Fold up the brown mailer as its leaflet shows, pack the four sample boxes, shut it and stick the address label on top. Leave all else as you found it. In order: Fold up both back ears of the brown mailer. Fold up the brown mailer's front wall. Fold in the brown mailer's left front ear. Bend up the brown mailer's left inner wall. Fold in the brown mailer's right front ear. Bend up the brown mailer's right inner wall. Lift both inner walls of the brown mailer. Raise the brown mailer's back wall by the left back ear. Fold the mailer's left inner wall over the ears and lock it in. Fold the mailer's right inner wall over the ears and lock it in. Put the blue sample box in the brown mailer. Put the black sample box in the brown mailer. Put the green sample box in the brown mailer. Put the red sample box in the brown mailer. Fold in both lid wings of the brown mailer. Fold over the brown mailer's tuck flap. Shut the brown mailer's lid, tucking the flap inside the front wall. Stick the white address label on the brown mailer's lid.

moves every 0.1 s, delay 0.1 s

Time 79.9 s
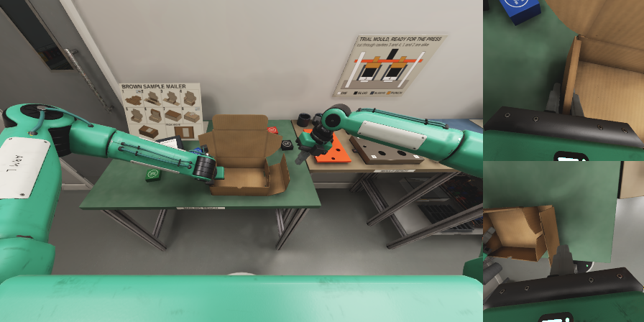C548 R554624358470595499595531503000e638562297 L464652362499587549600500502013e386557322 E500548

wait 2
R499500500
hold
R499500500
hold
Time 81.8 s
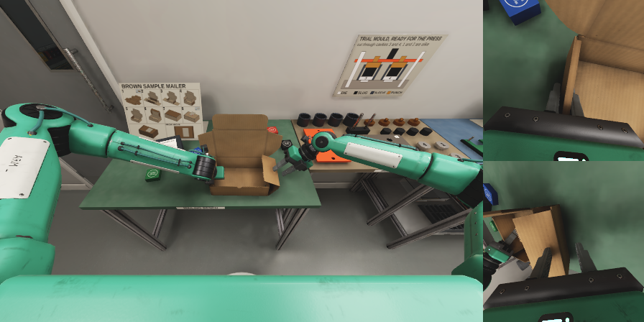C548 R535639358438578501578562499045e636576296 L464652362499587549600500502013e385557322 E500548

R470496500500500506500e489506511
R471495500499500504500e487502514
R481498500500500498500
R491502500500500491495
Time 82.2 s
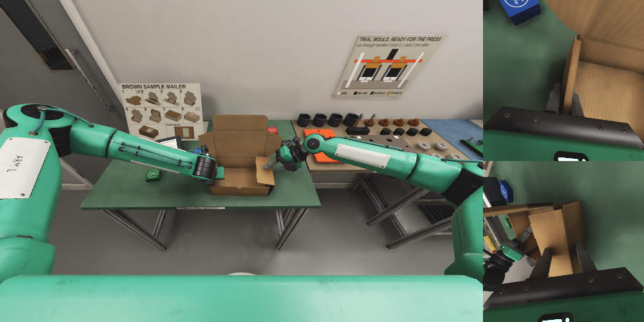C548 R524638358432573501573568499045e633579300 L464652362499587549600500502013e386557322 E500548

R495504500500500487500
R496504500500500487497
R498504499500500488496
R499505499500500489495
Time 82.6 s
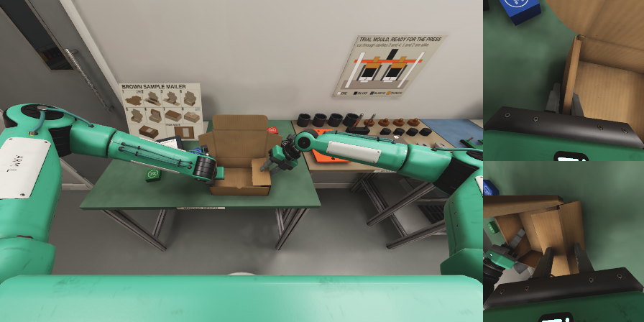C548 R523639358445584501584555499037e628575306 L464652362499587549600500502013e386557322 E500548

R500505499500500489500
R499505500500500489497
R499506501503500488500
R500506502507501487500
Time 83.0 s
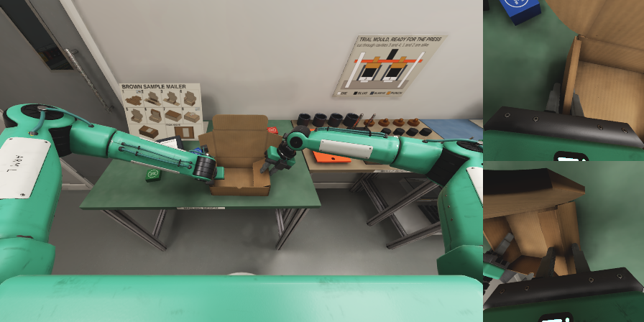C548 R523641358457590501590543499031e623572310 L464652362499587549600500502013e386557322 E500548

R500505503509501486500
R500505503510501486497e483489514
R500506503510502487508e484489513
R501506503509502487497
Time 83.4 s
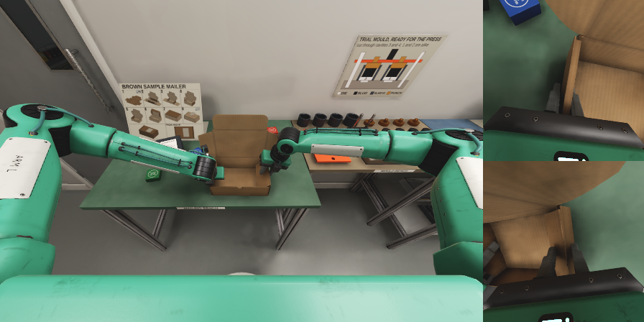C548 R523643359478596514597522502029e618567316 L464652362499587549600500502013e386557322 E500548

R502507504509503486500
R503506504510503487497
R503506503510502491500
R504507503509501495496
